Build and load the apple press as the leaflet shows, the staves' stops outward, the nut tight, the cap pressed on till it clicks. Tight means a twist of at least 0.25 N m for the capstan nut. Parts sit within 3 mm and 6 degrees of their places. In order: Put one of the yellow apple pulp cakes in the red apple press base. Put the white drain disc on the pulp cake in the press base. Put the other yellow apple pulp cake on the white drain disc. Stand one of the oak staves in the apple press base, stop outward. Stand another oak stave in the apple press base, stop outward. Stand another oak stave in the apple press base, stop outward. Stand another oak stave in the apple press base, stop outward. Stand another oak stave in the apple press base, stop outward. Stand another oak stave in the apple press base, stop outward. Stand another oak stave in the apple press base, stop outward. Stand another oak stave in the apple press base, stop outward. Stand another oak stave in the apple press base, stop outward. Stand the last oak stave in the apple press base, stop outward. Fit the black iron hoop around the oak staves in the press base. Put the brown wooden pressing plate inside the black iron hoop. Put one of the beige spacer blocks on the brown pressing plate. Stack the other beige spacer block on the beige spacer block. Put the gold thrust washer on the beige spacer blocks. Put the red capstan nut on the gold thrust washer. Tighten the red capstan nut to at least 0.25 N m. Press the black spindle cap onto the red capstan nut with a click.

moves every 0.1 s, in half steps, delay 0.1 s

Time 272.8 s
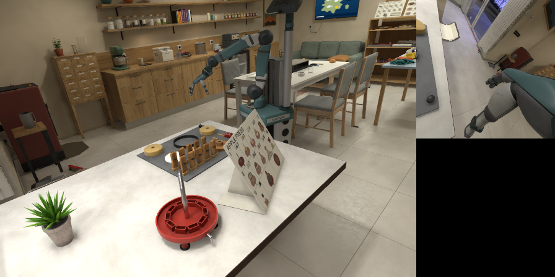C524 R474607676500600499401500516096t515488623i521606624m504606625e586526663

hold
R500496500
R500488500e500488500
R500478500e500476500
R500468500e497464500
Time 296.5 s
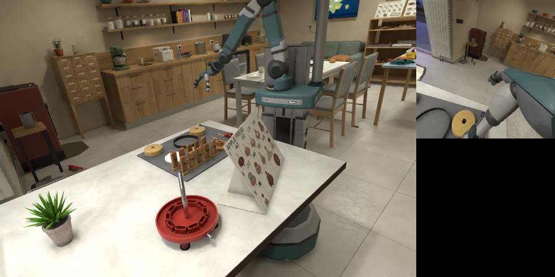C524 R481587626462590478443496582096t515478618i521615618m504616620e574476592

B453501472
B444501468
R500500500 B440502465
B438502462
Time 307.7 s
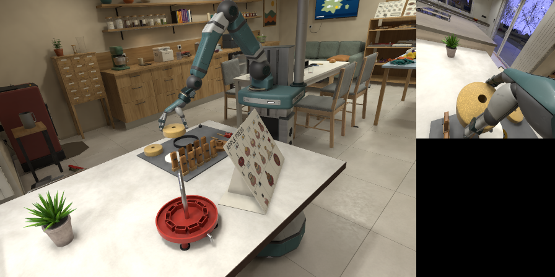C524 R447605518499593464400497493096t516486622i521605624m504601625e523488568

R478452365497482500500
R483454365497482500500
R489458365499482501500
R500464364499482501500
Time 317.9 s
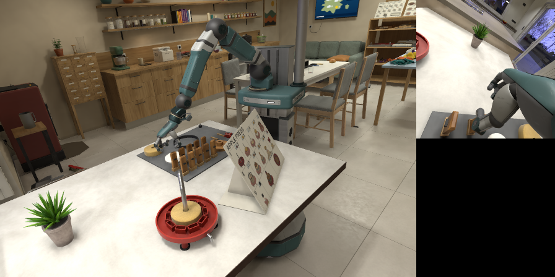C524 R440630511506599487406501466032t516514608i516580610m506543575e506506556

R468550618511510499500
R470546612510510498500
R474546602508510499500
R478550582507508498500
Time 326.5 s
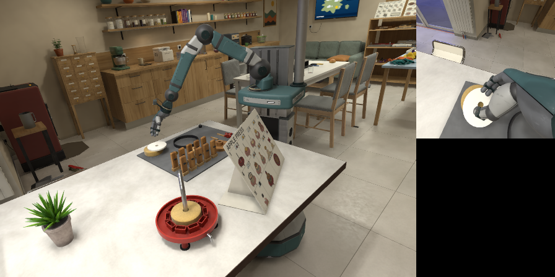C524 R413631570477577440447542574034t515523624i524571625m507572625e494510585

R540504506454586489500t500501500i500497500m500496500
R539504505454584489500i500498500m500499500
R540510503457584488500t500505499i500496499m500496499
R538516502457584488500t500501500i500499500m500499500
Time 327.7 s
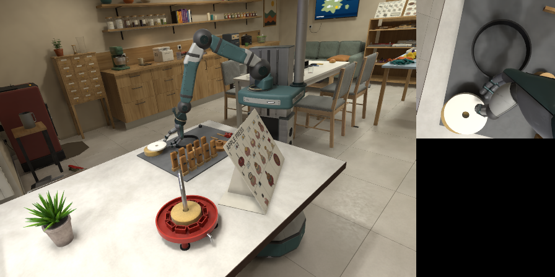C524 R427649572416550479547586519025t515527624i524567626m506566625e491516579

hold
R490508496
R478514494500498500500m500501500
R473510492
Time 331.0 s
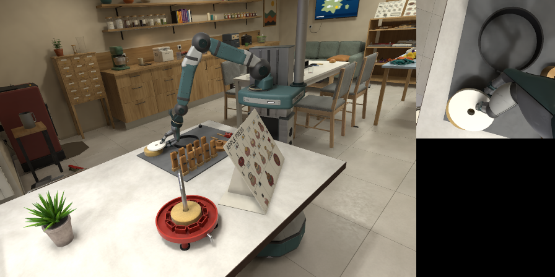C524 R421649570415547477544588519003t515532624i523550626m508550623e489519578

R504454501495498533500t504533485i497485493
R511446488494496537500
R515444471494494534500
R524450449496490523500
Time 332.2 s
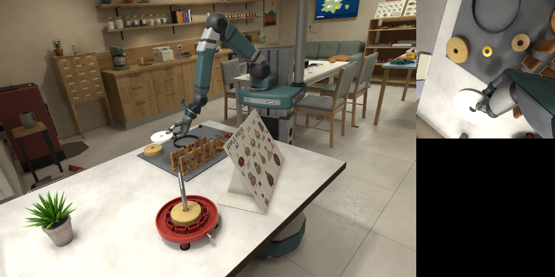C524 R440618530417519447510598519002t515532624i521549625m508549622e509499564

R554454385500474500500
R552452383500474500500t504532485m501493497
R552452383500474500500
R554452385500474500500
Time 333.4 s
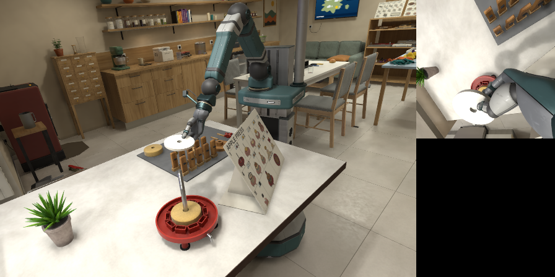C524 R468593456453520414500598522002t513533623i521550625m505551624e533493546

R506498385500490500500
R503502406500492500500
R503508428500494500500
R503518454
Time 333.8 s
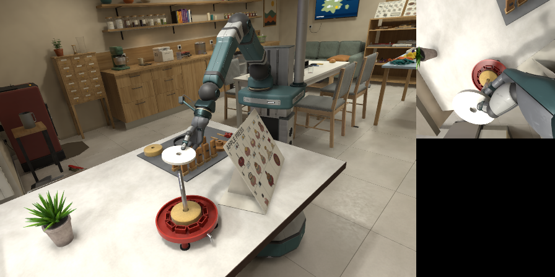C524 R470594432459520411499597523002t513533623i521550625m505551624e531505533

R501528477499498501500
R499520492
hold
hold
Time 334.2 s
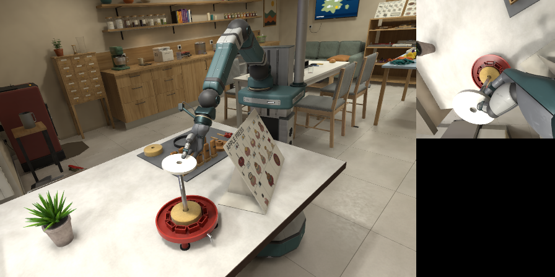C524 R470598428460520410498598522002t513533623i521550625m505551624e530508530

hold
R500500500
hold
R500502500501500499500
R496506499514502491500
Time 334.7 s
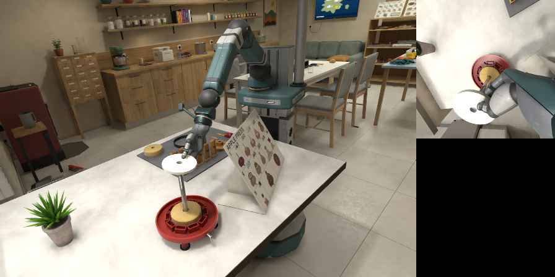C524 R470598428460520410499597522002t513533623i521550625m505551624e530509530

R491512498525502484500
R491514498521500489500
R496514499
R499512501
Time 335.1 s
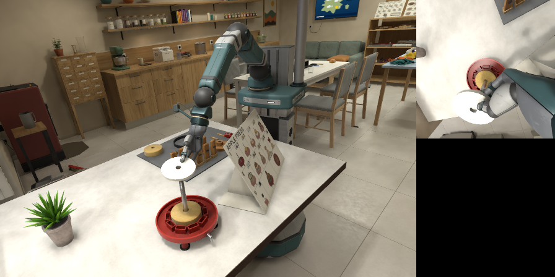C524 R469601428462534414506594534002t513533623i521550625m505551624e529512528

R501512501
R500514500t504532485i499486494
R500516500
R499518501
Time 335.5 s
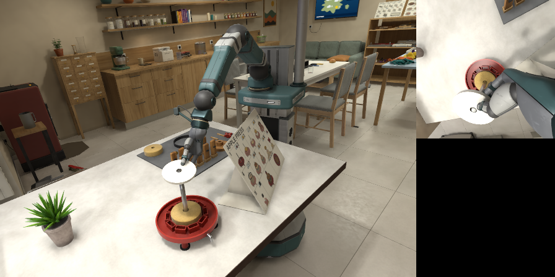C524 R469604428462534414506594534002t513533623i521550625m505551624e528513528

R499522501
R500530500
R500540500
R500548500
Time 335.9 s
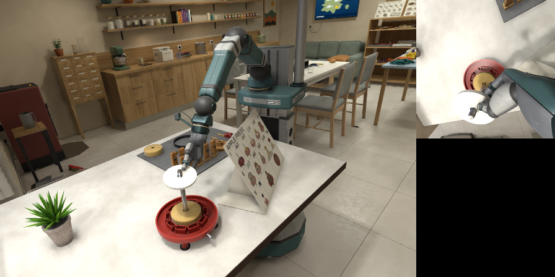C524 R469609428462534414506594534002t513533623i521550625m505551624e527516526

R499554501
R500556500
R501556501
R501556501
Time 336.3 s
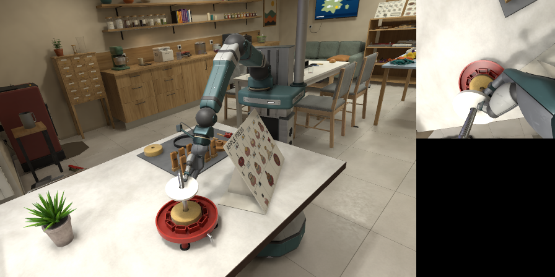C524 R469621428462534414506594534002t513533623i521550625m505551624e525522523

R499554501
R499554501
R500554500
R500548500
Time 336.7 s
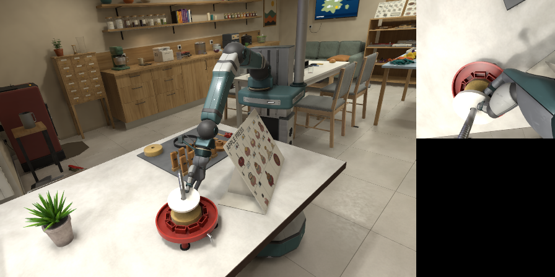C524 R469633428462534414506594535002t513533623i521550625m505551624e524529520

R500538500501502499500
R500524503508502494500
R500520503516500491500
R500518503515500492500
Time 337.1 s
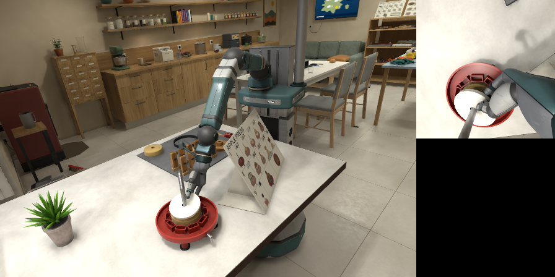C524 R469638428462539416509592539002t514532624i521549625m505547623e523536519

Rm500496497
hold
hold
R499508504t501526490i500489495m500497497
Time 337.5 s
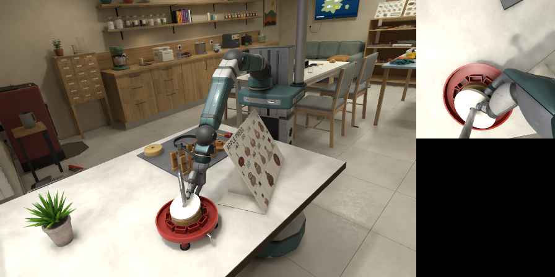C524 R469638428463542417510590541002t514532624i521549625m506547623e523536518

R499502504t500509498i500497499m500499500
R499498504t500499500i500501500m500501500
R499492504t500497500i497504501m500502500
R504490514t500496499i499506500m500504499
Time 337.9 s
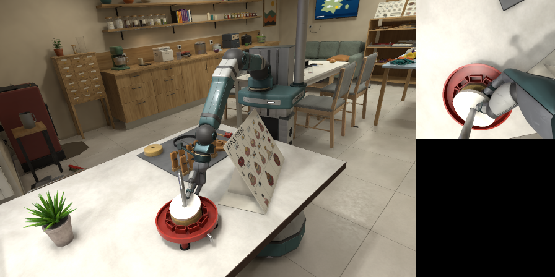C524 R469638428463543418511590542006t514529624i522550626m506549624e523535519

R509492524t501496500i500513500m500511501
R512494529t501500500i502511500m500513501
R513492528t501504501i502507500
R513482525i502501500m500503501
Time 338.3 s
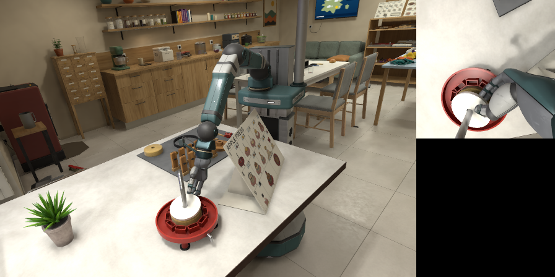C524 R471636433463543418510590542020t515527624i522562626m506562625e523531520

R510466522
R510446522t500502500
R510432522m500499500
R510424522
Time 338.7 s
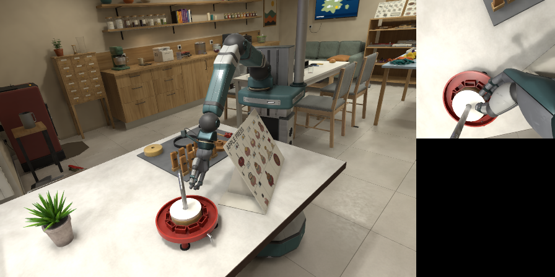C524 R473628438463543418510590542016t515531625i523562626m506563625e525522524

R508424521
R505440515
R503458508
R502480504
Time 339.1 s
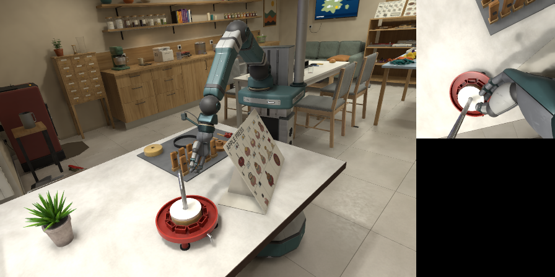C524 R475613442463543418510590542016t515531625i523562626m506562625e529509531

hold
R500500500
hold
Ri500501500
Rt500493502i501511501m500504501
Rt498471501i501534498m500517501
Rt498452495i500554489m500547495
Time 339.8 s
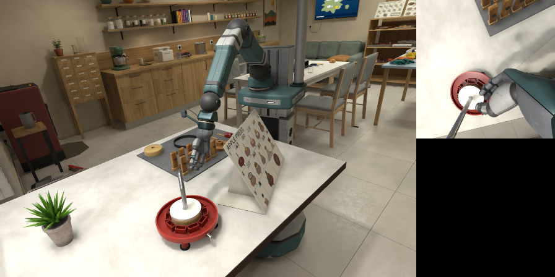C524 R475612442463543418510590542019t515530625i524565626m506563625e529508531

Rt500444483i498550485m498559485
Rt500459481i497535483m498544485
Rt500478486i497517489
Rt501492493m499510493
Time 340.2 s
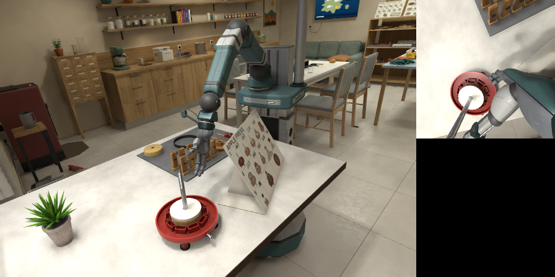C524 R475612442463543418510590542096t514472614i523622613m505620615e529508531

Rt501497497
R499500501t501502502i500494505m500494505
R488502513500498503500t501512509i500488510m500488510
R476506530502492507500i500488509m500488509
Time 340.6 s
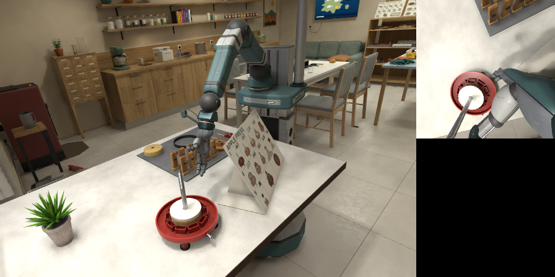C524 R475612442463543418510590542096t515465608i521628608m504628610e529508531

R461510551504486514500t500510507i500494504m500495504
R445514569505482518500t500504503m500499500
R430516585509478524500t500503501i500494503m500497501
R419518597512476526500t500497498i500498502m500499501
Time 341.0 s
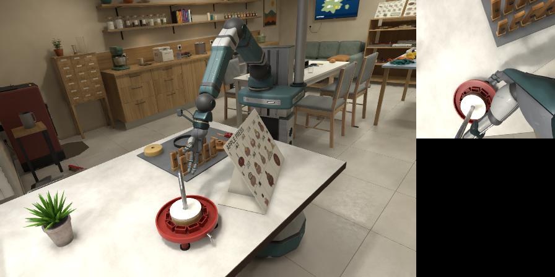C524 R467614452466542416498589545096t515477617i521618616m504617619e525506535

R414520603515474529500t500499499m500499501
R412522606517474529500t500503501i501500500m500499500
R412522609519476530500t500513505i500492503m500494502
R413520607520478529500t500501500i501500500m500501500
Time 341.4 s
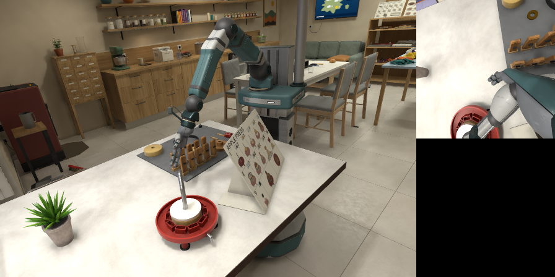C524 R450618472474544414471581551096t515478617i521615619m504616620e517506543

R416520610523476528500t500497499i500502499m500502500
R420520614524476527500
R428520618526478528500
R435518622527478527500
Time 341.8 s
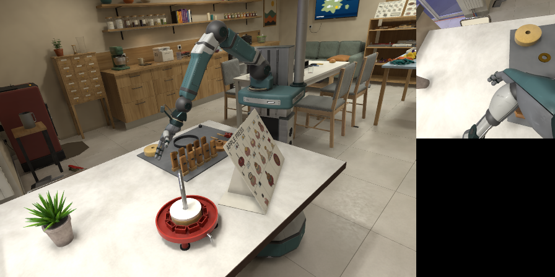C524 R434623495479553418447564555096t515479618i521615619m504616620e507508552

R442518625530478527500
R447518626533478524500
R452518626534478522500
R455518626535480521500
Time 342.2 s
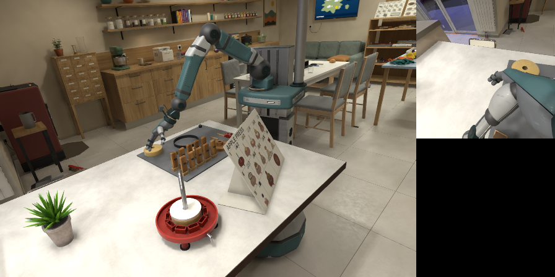C524 R421627520481566427427540555096t515478618i521615618m504616620e500510563

R455518626537480519500
R457518624537480519500
R458518617536480516500
R462518606533482514500
